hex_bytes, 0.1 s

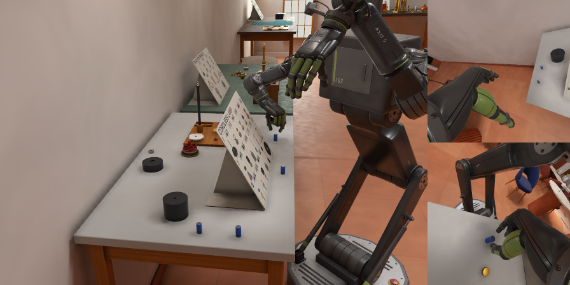R 246 651 1641, 0 100 0, 84 0 -54, 16, tips 15 25 124, 15 68 125, 6 44 74, -10 40 66, -22 39 60. L 217 272 949, 0 100 0, 82 0 57, 96, tips 15 12 123, 21 -106 124, 4 -106 125, -13 -107 122, -28 -104 102. Base. Camera 708, -1 40 92, 100 3 0

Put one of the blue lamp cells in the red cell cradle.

7FF7FF822800800800D45800800800800800800800800800800800800800800800800800800800800800000800800800800800800800800800800800800800800800800800800
